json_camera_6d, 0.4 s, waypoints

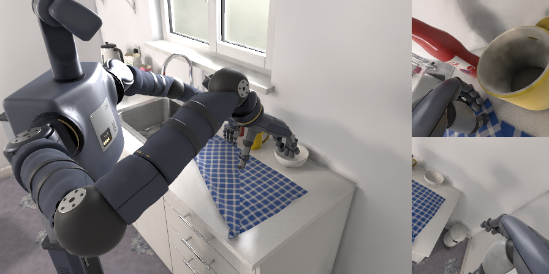R 130 44 722, 3 85 52, 88 -27 40, 96, tips 15 -12 123, 21 106 124, 4 106 125, -13 107 122, -28 104 102. L 138 27 1603, -11 85 51, -5 51 -86, 15, tips 15 -37 124, 17 -71 125, 4 -63 125, -12 -64 122, -28 -62 109. Camera 1789, -3 -85 -52
{"right": {"position": [0.130, 0.044, 0.722], "rotation": [-0.481, -0.446, 0.755, 0.876, -0.272, 0.398], "gripper": 0.096, "thumb": [0.015, -0.012, 0.123], "index": [0.021, 0.106, 0.124], "middle": [0.004, 0.106, 0.125], "ring": [-0.013, 0.107, 0.122], "little": [-0.028, 0.104, 0.102]}, "left": {"position": [0.138, 0.027, 1.603], "rotation": [0.993, 0.121, 0.014, -0.051, 0.511, -0.858], "gripper": 0.015, "thumb": [0.015, -0.037, 0.124], "index": [0.017, -0.071, 0.125], "middle": [0.004, -0.063, 0.125], "ring": [-0.012, -0.064, 0.122], "little": [-0.028, -0.062, 0.109]}}

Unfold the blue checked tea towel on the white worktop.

{"right": {"position": [0.130, 0.044, 0.722], "rotation": [-0.481, -0.446, 0.755, 0.876, -0.272, 0.398], "gripper": 0.096, "thumb": [0.015, -0.012, 0.123], "index": [0.021, 0.106, 0.124], "middle": [0.004, 0.106, 0.125], "ring": [-0.013, 0.107, 0.122], "little": [-0.028, 0.104, 0.102]}, "left": {"position": [0.138, 0.027, 1.604], "rotation": [0.993, 0.121, 0.014, -0.051, 0.511, -0.858], "gripper": 0.021, "thumb": [0.015, -0.037, 0.124], "index": [0.017, -0.071, 0.125], "middle": [0.004, -0.077, 0.125], "ring": [-0.012, -0.078, 0.122], "little": [-0.028, -0.063, 0.110]}}
